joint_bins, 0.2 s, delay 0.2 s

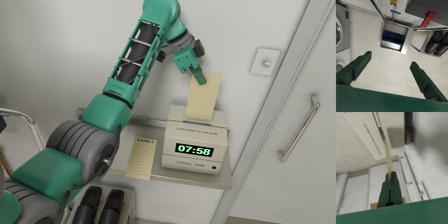R joints 16 16 53 52 96 134 10, 531 -530 312, 0 -57 -82, 100 0 0, 0. L joints 17 -8 16 95 134 129 116, 394 358 23, 0 0 -100, 0 -100 0, 104. Torso joints 580. Base. Camera -86 -457 735, 75 3 -67, 11 -99 8

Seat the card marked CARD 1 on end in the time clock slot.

128 126 128 130 128 128 129 0 128 128 128 128 128 128 128 255 128 128 128 128
